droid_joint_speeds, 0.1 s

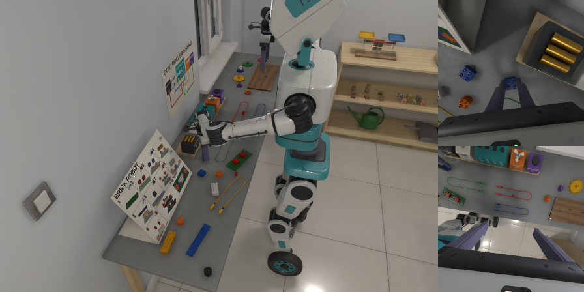R joints 94 96 -65 128 -72 112 -145, 270 -410 1096, 0 0 -100, 0 -100 0, 128. L joints 71 10 -103 67 79 -68 -89, 491 41 749, 0 0 -100, 50 -86 0, 31. Torso joints 402. Base. Camera 66 1166 1897, 22 -71 -67, -96 -27 -3

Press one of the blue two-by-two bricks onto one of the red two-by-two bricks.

[0.00, 0.00, 0.00, 0.00, 0.00, 0.00, 0.00, 0.00, 0.08, 0.05, 0.04, 0.14, 0.02, -0.08, 0.05, 1.00, 0.001, 0.000, 0.000, 0.00]
